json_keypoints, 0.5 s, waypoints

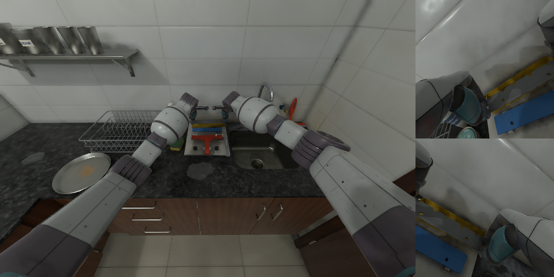R 997 -123 81, 8 -5 -100, 100 -1 8, 0, tips 22 45 153, 24 71 155, 9 54 93. L 985 108 81, 7 7 -99, -99 -12 -8, 0, tips 22 -45 153, 24 -71 155, 8 -54 93. Base. Head 0 42. Camera 180 0 645, 74 0 -67, 0 -100 0
{"right": {"points": [987.4, -117.1, 200.8, 986.6, -122.6, 80.5, 1006.5, -122.8, 82.0], "thumb": [21.7, 45.0, 153.1], "index": [24.2, 70.7, 155.0], "middle": [9.0, 53.9, 92.9]}, "left": {"points": [976.4, 99.5, 200.4, 975.0, 106.8, 80.2, 994.8, 109.3, 81.8], "thumb": [21.8, -45.2, 153.2], "index": [24.2, -70.8, 155.0], "middle": [8.1, -54.2, 93.3]}, "base": [0.0, 0.0, 0.000], "head": [-0.002, 0.735]}

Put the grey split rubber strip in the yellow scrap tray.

{"right": {"points": [1027.0, -119.3, 184.8, 1026.2, -124.7, 64.5, 1046.2, -124.8, 66.1], "thumb": [23.7, 46.0, 154.1], "index": [24.2, 71.7, 155.0], "middle": [9.0, 53.9, 93.0]}, "left": {"points": [1014.5, 94.1, 184.8, 1013.3, 101.4, 64.6, 1033.1, 104.0, 66.3], "thumb": [23.6, -45.0, 153.4], "index": [24.2, -70.4, 154.9], "middle": [8.1, -54.2, 93.4]}}
